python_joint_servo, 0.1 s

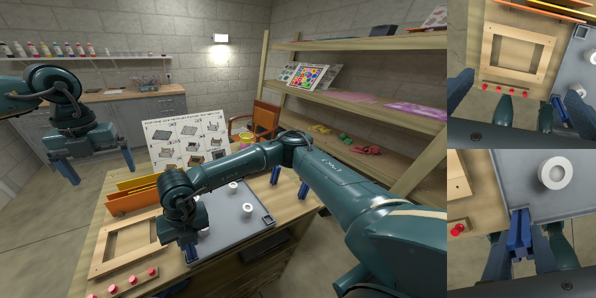R joints 83 22 -93 117 -98 88 94, 334 -27 107, 0 0 -100, 2 -100 0, 24. L joints 108 31 -93 88 -75 97 -122, 489 130 283, 0 0 -100, 0 -100 0, 110. Torso joints 409. Base. Head -23 33. Camera 111 -35 537, 77 -33 -54, -39 -92 0
right.servo_j([1.449, 0.386, -1.617, 2.046, -1.713, 1.541, 1.646])
right.gripper.move(0.024)
left.servo_j([1.889, 0.537, -1.622, 1.531, -1.302, 1.693, -2.138])
left.gripper.move(0.110)
torso.move(0.409)
base.move(0.000, 0.000, 0.000)
head.move(-0.400, 0.573)

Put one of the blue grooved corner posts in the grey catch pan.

right.servo_j([1.444, 0.386, -1.621, 2.045, -1.720, 1.537, 1.646])
right.gripper.move(0.010)
